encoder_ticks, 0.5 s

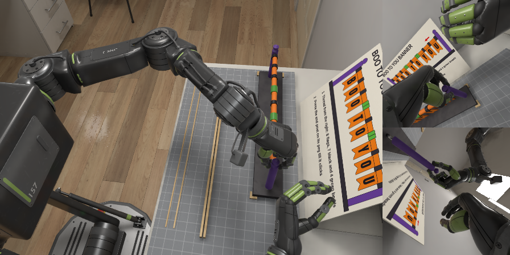R joints 71 9 -45 35 -31 54 5, 734 7 238, 83 55 12, -56 79 27, 6, tips 15 36 124, 21 58 125, 4 58 125, -13 58 122, -28 60 109. L joints 95 25 -84 74 62 -76 51, 647 116 157, 1 3 -100, -100 -1 -1, 6, tips 18 -32 124, 18 -61 126, 7 -45 63, -10 -43 55, -22 -42 51. Torso joints 381. Base. Camera 561 -283 844, -16 57 -81, 98 17 -7
2855,2150,1537,2450,1694,2661,2104,6,15,36,124,21,58,125,4,58,125,-13,58,122,-28,60,109,3130,2327,1091,2894,2752,1182,2633,6,18,-32,124,18,-61,126,7,-45,63,-10,-43,55,-22,-42,51,381,0,0,2048

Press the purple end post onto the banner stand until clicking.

2855,2150,1537,2450,1694,2661,2104,7,15,36,125,21,57,126,4,58,125,-13,58,122,-27,60,109,3123,2328,1089,2898,2746,1187,2637,0,20,-53,116,19,-39,117,7,-45,64,-11,-43,55,-21,-42,51,381,0,0,2048
